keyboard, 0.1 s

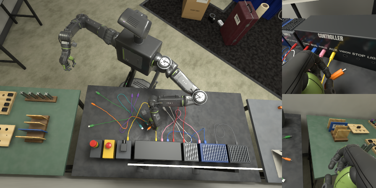R -444 1027 636, 31 92 -23, -57 -1 -82, 4, tips 17 33 106, 18 61 108, 6 44 74, -10 40 66, -21 39 59. L 140 1170 244, -29 92 -25, -67 0 74, 0, tips 18 -37 107, 19 -52 108, 7 -45 64, -10 -43 57, -21 -42 52. Base. Camera 1258, 5 92 40, 100 -6 0

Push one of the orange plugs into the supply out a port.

L> d25 s1 q3
